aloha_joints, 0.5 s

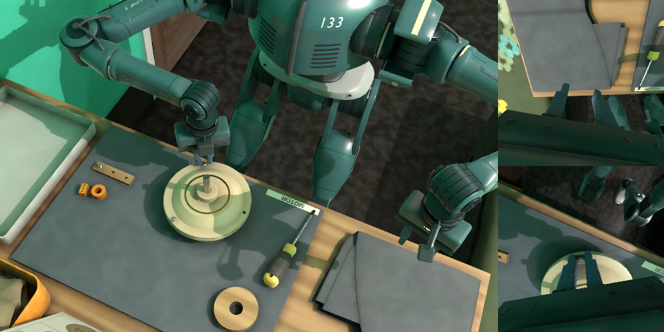R joints 75 40 -85 126 -101 93 48, 332 -119 75, -1 -1 -100, -60 80 0, 14. L joints 104 75 -95 110 -83 97 -159, 401 363 191, 0 0 -100, -26 -97 0, 40. Torso joints 331. Base. Camera 938 228 1104, -51 -20 -83, -42 91 4
[1.816, 1.301, -1.650, 1.926, -1.451, 1.695, -2.771, 0.37, 1.308, 0.704, -1.487, 2.208, -1.770, 1.629, 0.841, 0.13, 0.331, 0.000, 0.000, 0.000]

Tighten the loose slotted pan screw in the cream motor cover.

[1.816, 1.301, -1.650, 1.926, -1.451, 1.695, -2.771, 0.37, 1.341, 0.713, -1.520, 2.207, -1.763, 1.603, 0.386, 0.08, 0.331, 0.000, 0.000, 0.000]
